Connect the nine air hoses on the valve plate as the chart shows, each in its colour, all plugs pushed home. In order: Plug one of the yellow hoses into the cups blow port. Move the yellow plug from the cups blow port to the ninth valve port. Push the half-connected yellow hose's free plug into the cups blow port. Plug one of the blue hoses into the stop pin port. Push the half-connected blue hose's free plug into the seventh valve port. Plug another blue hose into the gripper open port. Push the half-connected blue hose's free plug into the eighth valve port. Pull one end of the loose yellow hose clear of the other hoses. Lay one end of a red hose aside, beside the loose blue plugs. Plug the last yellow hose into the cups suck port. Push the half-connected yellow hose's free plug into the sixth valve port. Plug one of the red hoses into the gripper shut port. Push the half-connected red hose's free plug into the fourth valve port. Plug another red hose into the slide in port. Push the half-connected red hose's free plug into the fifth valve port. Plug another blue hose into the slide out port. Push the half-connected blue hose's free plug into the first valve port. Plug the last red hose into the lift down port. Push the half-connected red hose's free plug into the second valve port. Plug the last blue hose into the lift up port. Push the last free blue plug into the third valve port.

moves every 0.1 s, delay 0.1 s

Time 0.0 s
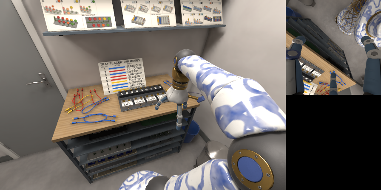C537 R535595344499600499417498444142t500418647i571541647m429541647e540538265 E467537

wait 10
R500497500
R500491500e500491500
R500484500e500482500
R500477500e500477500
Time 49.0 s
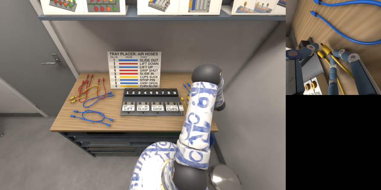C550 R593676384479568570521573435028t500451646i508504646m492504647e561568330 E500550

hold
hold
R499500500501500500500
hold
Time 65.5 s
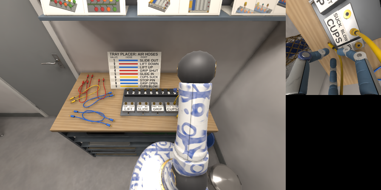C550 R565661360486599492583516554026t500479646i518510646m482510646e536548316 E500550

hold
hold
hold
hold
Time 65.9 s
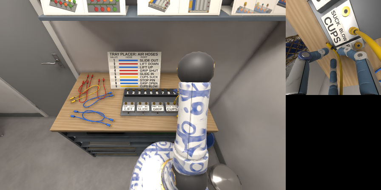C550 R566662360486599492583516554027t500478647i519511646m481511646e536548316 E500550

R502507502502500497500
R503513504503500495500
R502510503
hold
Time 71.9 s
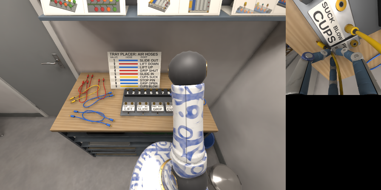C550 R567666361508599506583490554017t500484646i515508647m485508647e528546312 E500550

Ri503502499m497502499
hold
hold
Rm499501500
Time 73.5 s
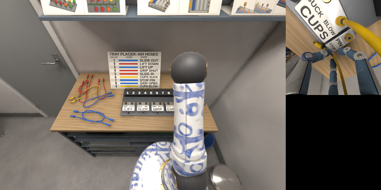C550 R572666363506600504589493545022t500484647i518510646m482510646e531548315 E500550

hold
Ri497498500m503498500
Ri497498500m503498500
Ri497498500m503498500
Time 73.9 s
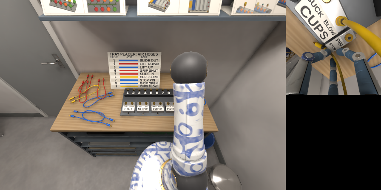C550 R572666363506600504589493545016t500484647i514508646m486508647e531548315 E500550

Ri497498500m503498500
Ri497498500m503499500
Ri497498500m503499500
Ri497498500m503499500
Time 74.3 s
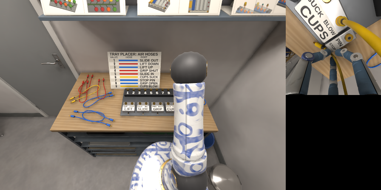C550 R572666363506600504589493545012t500484646i511506647m489506647e531548315 E500550

Ri497498500m503498500
Ri497498500m503498500
Rm503498500
hold
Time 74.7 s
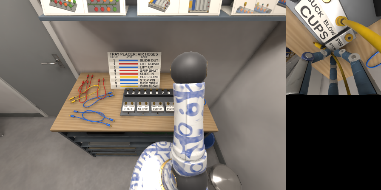C550 R572666363506600504589493545009t500484647i509505647m490505647e531548315 E500550

hold
hold
hold
hold
Rt500496499i503503500m497502500
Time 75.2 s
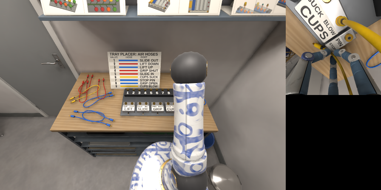C550 R572666363506600504589493545009t500483647i509504647m491505648e531548315 E500550

hold
Rt500496499
Rt500495500i503502500m497502500
Rt500494500i503502500m497502500
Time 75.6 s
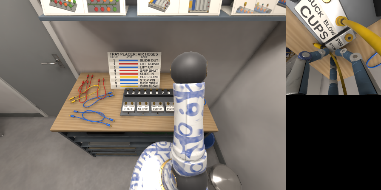C550 R572666363506600504589493545017t500479646i512507647m488507648e531548315 E500550

Rt500494501i503502500m497502500
Rt500493501i503502500m497502500
Rt500493501i503502500m497502500
Rt500493500i503502500m497502500
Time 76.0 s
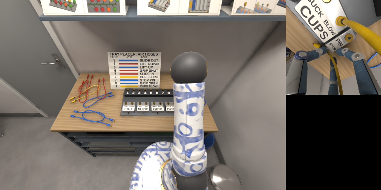C550 R572666363506600504589493545027t500471647i515509647m485509648e531548315 E500550

Rt500494500m497502500
Rt500493499m498501499
Rt500494500
Ri497498500m503498500
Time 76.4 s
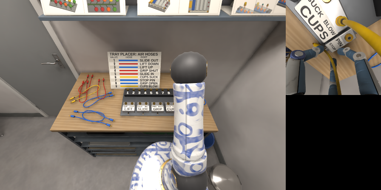C550 R572666363506600504589493545036t500462646i518510647m482511647e531548315 E500550

hold
hold
Ri497498500m503498500
Ri497498500m503498500
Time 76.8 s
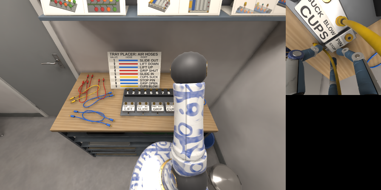C550 R572666363506600504589493545033t500461647i514508647m485509647e531548315 E500550

Ri497498500m503498500
Ri497498500m503498500
Ri497498500m503498500
Ri497498500m503498500
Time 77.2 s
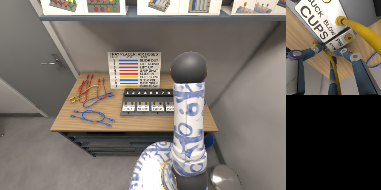C550 R572666363506600504589493545028t500461647i511506647m489507647e531548315 E500550

Ri496498499m504498499
Rm504498499
hold
hold
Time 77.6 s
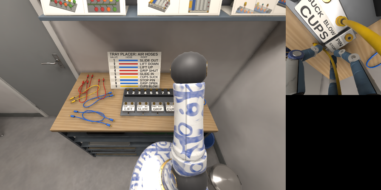C550 R572666363506600504589493545022t500461647i508505647m492504647e531548315 E500550

R492499497497497505500
R484498493495493509500
R481496489494490511500
R483494487493489512500
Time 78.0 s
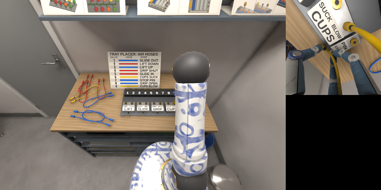C550 R566665360495600498585505553022t500461647i508505647m493504647e533547314 E500550

R488494485492488511500
R493495484493488510500
R496497489496492506500
R499498496498497503500
